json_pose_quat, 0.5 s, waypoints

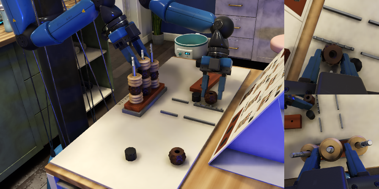R 475 -10 158, 52 14 -84, 26 -96 0, 52. L 664 121 40, 21 -50 -84, -92 -38 0, 42. Base. Camera 1149 -620 559, -64 58 -50, 70 71 -7
{"right": {"position": [0.475, -0.010, 0.158], "rotation": [0.036, -0.951, -0.128, -0.280], "gripper": 0.052}, "left": {"position": [0.664, 0.121, 0.040], "rotation": [0.157, 0.797, -0.533, 0.235], "gripper": 0.042}, "base": [0.000, 0.000, 0.000]}

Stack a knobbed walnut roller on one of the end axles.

{"right": {"position": [0.451, -0.024, 0.193], "rotation": [0.039, -0.950, -0.128, -0.283], "gripper": 0.062}, "left": {"position": [0.618, 0.098, 0.120], "rotation": [0.154, 0.850, -0.456, 0.215], "gripper": 0.032}}
